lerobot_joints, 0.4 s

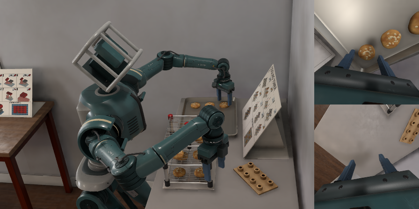R joints 111 57 -89 91 -78 109 -113, 463 -331 263, 0 0 -100, 53 85 0, 70. L joints 89 69 -100 67 -86 80 -137, 475 540 37, 0 0 -100, -70 71 0, 68. Torso joints 369. Base. Camera 539 -1399 1127, -19 85 -49, 98 16 -11
{"right_j1.pos": 111.0, "right_j2.pos": 57.4, "right_j3.pos": -88.6, "right_j4.pos": 90.5, "right_j5.pos": -77.8, "right_j6.pos": 108.7, "right_j7.pos": -112.9, "right_grip.pos": 64, "left_j1.pos": 89.1, "left_j2.pos": 68.6, "left_j3.pos": -100.4, "left_j4.pos": 67.2, "left_j5.pos": -85.9, "left_j6.pos": 79.7, "left_j7.pos": -137.0, "left_grip.pos": 61, "t1.pos": 368.8, "forward.pos": 0.0, "left.pos": 0.0, "turn_left.pos": 0.0}

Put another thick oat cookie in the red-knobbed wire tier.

{"right_j1.pos": 110.9, "right_j2.pos": 57.4, "right_j3.pos": -88.6, "right_j4.pos": 90.5, "right_j5.pos": -77.8, "right_j6.pos": 108.7, "right_j7.pos": -112.9, "right_grip.pos": 64, "left_j1.pos": 86.5, "left_j2.pos": 67.9, "left_j3.pos": -100.7, "left_j4.pos": 66.2, "left_j5.pos": -85.5, "left_j6.pos": 76.7, "left_j7.pos": -137.3, "left_grip.pos": 61, "t1.pos": 368.8, "forward.pos": 0.0, "left.pos": 0.1, "turn_left.pos": 0.0}
